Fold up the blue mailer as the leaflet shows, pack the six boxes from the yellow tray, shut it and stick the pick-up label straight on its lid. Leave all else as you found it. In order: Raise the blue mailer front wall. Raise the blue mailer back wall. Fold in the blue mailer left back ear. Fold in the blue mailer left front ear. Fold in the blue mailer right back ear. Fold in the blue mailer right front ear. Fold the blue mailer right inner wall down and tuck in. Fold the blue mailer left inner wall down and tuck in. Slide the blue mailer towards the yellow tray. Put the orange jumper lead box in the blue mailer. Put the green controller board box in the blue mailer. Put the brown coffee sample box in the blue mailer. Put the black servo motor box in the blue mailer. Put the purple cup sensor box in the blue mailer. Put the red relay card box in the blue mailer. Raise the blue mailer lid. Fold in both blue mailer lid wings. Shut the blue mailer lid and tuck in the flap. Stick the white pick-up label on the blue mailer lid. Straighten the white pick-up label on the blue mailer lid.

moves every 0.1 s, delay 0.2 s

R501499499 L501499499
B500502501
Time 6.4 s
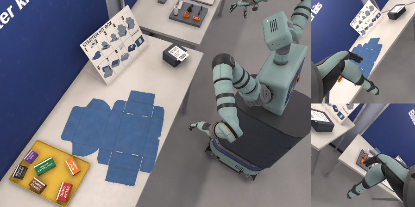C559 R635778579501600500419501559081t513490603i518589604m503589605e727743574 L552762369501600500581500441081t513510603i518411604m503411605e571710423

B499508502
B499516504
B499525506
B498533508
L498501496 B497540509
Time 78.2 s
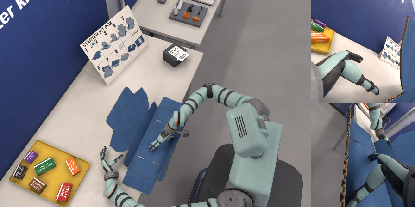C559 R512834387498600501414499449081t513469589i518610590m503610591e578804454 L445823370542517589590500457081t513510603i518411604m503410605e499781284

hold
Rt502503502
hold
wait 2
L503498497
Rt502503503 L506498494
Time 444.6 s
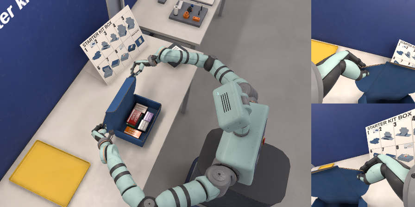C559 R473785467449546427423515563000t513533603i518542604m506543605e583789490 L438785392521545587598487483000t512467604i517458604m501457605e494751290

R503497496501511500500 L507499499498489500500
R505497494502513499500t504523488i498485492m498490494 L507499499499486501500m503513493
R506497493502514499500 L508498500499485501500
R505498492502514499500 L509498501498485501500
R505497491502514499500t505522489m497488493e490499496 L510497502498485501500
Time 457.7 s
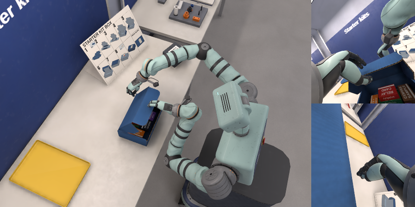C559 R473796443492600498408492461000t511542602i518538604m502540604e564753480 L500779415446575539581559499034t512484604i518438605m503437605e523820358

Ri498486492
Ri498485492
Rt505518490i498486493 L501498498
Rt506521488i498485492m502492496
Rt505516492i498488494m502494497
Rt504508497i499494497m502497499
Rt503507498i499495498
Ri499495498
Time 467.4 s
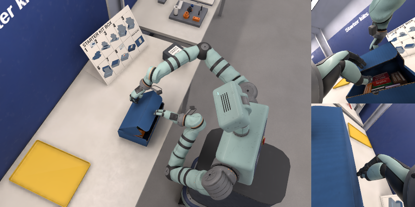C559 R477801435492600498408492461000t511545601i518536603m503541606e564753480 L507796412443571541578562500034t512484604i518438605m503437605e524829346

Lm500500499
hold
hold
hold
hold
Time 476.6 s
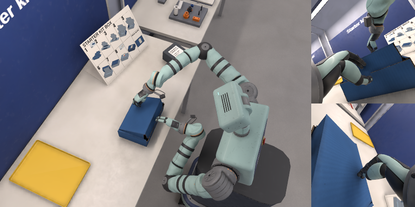C559 R481807432492600498408491461000t510548600i516537603m502540604e566754482 L509810411439564546573569501034t512484604i517437606m504437605e520831333

Rt502493503i500501500m501500500
Rt502495503i499500500
hold
hold
Rt502491503i500503501m501501500
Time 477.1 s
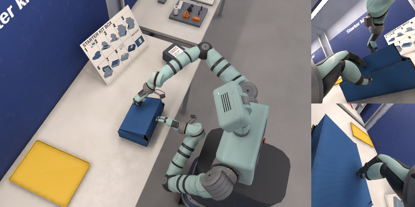C559 R481807432492600498408491461000t511547601i518538604m503540604e566754482 L509810411439564546573569501034t512484604i517437606m504437605e520831333

Rt502490504i500504501m501501501
Rt502491504i500503501
Rt502498501i499498499m500498499
Rt501492503i500502501m500501500
Rt501490503i500503501
Rt502494502i499500500m501500500
Rt502498501i499498499m501498499
Rt503505498i499494497m501496498
Rt504511494i499489494m501494496
Rt504514492i498487493m501493496
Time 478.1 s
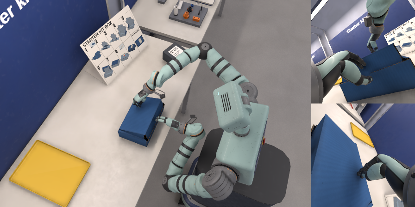C559 R481807432492600497408491461000t511547600i517538604m503540605e566754482 L509810411439564546573569501034t512484604i517437606m504437605e520831333

Rt504515492i498486493
Rt504517490i498486493m500492496
R503501499 L501496500499500499500t500495500i500507500m500505500
R504501498t501501500i499498499m499498499 L500492500497501497500t500490500i500512500m500511500
R504502497t501498501i499499499m499499499 L499488499494502494500t500489500i500512500m500512500
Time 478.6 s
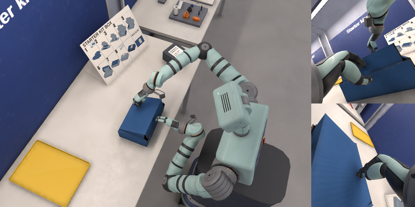C559 R481807432492600498408491461000t512547600i518537604m505539604e566754482 L509810411439565546573568501034t512484604i517437606m504437605e520831333

R503503498t501496502i499500500m499500500 L498484499492502492500t500491500i500507499m500505500
R503503498t503508496i499492496m500496497 L497482500491502492500t500497500i500504499m500505500e505497518
R502503499t504511494i499490495m501494497 L495482500491503491500t500497500
R502503499t504507497i499492497m501496498 L489484501490503491500t501496499i500505499m500503499
R502504499t504508496i499492496m501496498 L480488502490503491500t500499500i500501500m500501500
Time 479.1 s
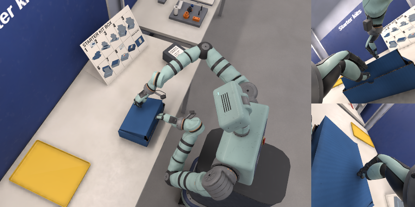C559 R482808432492600498408491461000t511547600i517537604m503540604e566754482 L508804411450578538581558489011t513473604i517450605m504449605e523831340

R502503499t502493503i500502501m501501500 L475492502491503491500t500495498i500502499m500502499
R502503498t501492503i498503501 L476494502492503492500t501490497i500505498m500504499
Rt501494503 L480495501493503494500t500501501i500498501m500499500e491490509
R501503499t502500500i499498499m500499499 L485496501495502496500m500498501
Rt502501499i499497498m500498499 L492501500497500497500
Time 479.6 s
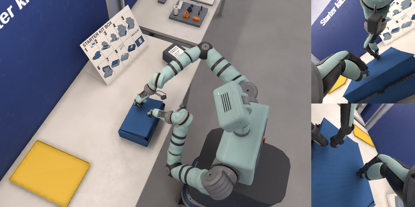C559 R483809432492600497408491461000t512546601i518538604m503540604e566754482 L497799412467591525588539475000t513465602i517454604m504453604e525827349

R500503499t502499501i499498499m500499500 L500509499
R501503499t503502499i499496498m501498499 L504515498t500501500e495505484
R501504499t503504499i499495498 L504515497
R501504499t503500500i499498499m501499499 L503514497
R501504499t503502499i499496498m500498499 L503511498
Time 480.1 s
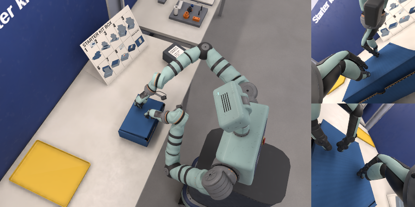C559 R483810432492600497408491461000t511546601i518538604m503540604e566755482 L495804412470593522589535473008t513471605i517450605m504450605e523827349

R501504499t503503499 L503509498
R501503499t503509496i499491496m501495498 L502507498
R501502499 L501506499
R502502499t503508497i499492496m501496498 L501506499t499502500
L501504499
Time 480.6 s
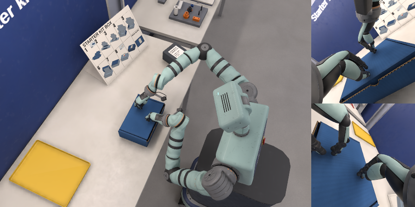C559 R483811431492600498408492461000t511547600i517537603m503540604e566756482 L496810411470593522589535473007t513470604i517450605m504450605e523829343

Rt503505497i500495497m500496498 L501502499
R501500499t502495502i499501500m501500500
Rt501494502i499502500m500500501 Lt499503501
Rt501499501i498499500m500499500
Rt504517490i498486493m501492496
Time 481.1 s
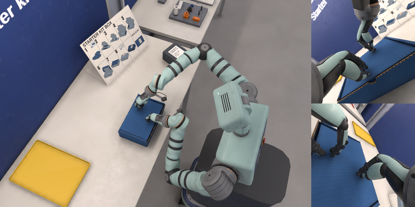C559 R483812431492600498408492461000t512547600i518537603m504540604e566756482 L496812411470593522590535473006t513469604i517450605m504450605e523830342

Rt504516490i498487493m501493495 Lt499504502
R500500500t503504499i499495498m501498499 Lt499505502
Rt503494503i500502501m501501501
Rt504504498i499496497m501498499 Lt499506501
Rt503499501i500498499m501500500
Rt504506497i500493496m501497498
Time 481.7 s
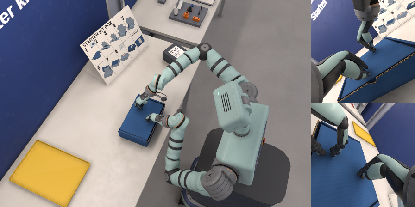C559 R483812431492600498408492461000t511547600i517537604m503539604e566756482 L496812411470593522590535473006t513469605i517450605m504450605e523830342

Rt505513493i500490495m501494497 Lt498507501
Rt504512493m501495497
Lt498507501
Rt504508496i500494497m502497499
Rt504511494i499491495m501495498 Lt498508502
Rt504513493i499489494m501494497
